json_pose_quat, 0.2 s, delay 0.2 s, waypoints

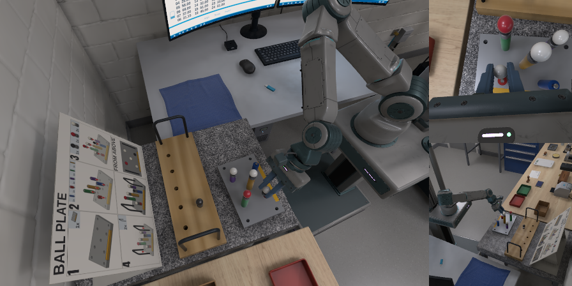R 565 58 996, 56 7 -83, 11 -99 0, 21. Camera 793 221 1643, -20 -49 -85, -92 40 -2
{"arm": {"position": [0.565, 0.058, 0.996], "rotation": [0.019, -0.954, -0.054, -0.294], "gripper": 0.021}}

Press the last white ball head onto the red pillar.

{"arm": {"position": [0.554, 0.056, 0.990], "rotation": [0.016, -0.955, -0.046, -0.293], "gripper": 0.000}}
